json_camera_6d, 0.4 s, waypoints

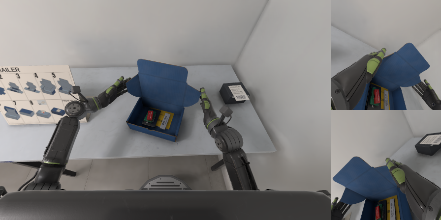R 95 -33 549, -82 -28 51, 56 -62 56, 30, tips 55 104 74, 27 144 96, 5 153 102, -18 144 98, -40 123 85. L -157 -72 581, 99 9 13, 1 79 -61, 28, tips 55 -104 74, 26 -140 101, 4 -154 102, -18 -144 98, -40 -123 85. Base. Head 0 55. Camera 1420, 0 -57 -82
{"right": {"position": [0.095, -0.033, 0.549], "rotation": [-0.156, -0.738, -0.657, 0.556, -0.615, 0.559], "gripper": 0.030, "thumb": [0.055, 0.104, 0.074], "index": [0.027, 0.144, 0.096], "middle": [0.005, 0.153, 0.102], "ring": [-0.018, 0.144, 0.098], "little": [-0.040, 0.123, 0.085]}, "left": {"position": [-0.157, -0.072, 0.581], "rotation": [0.154, -0.603, -0.783, 0.008, 0.793, -0.609], "gripper": 0.028, "thumb": [0.055, -0.104, 0.074], "index": [0.026, -0.140, 0.101], "middle": [0.004, -0.154, 0.102], "ring": [-0.018, -0.144, 0.098], "little": [-0.040, -0.123, 0.085]}, "base": [0.000, 0.000, 0.000], "head": [0.000, 0.961]}

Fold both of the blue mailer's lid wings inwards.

{"right": {"position": [0.095, -0.035, 0.552], "rotation": [-0.146, -0.729, -0.669, 0.562, -0.618, 0.550], "gripper": 0.029, "thumb": [0.056, 0.103, 0.074], "index": [0.027, 0.144, 0.096], "middle": [0.004, 0.153, 0.102], "ring": [-0.018, 0.144, 0.098], "little": [-0.040, 0.123, 0.085]}, "left": {"position": [-0.156, -0.072, 0.580], "rotation": [0.153, -0.605, -0.781, 0.018, 0.792, -0.610], "gripper": 0.027, "thumb": [0.056, -0.104, 0.075], "index": [0.026, -0.142, 0.097], "middle": [0.004, -0.154, 0.102], "ring": [-0.018, -0.144, 0.098], "little": [-0.040, -0.123, 0.085]}, "base": [0.000, 0.000, 0.000], "head": [0.001, 0.961]}
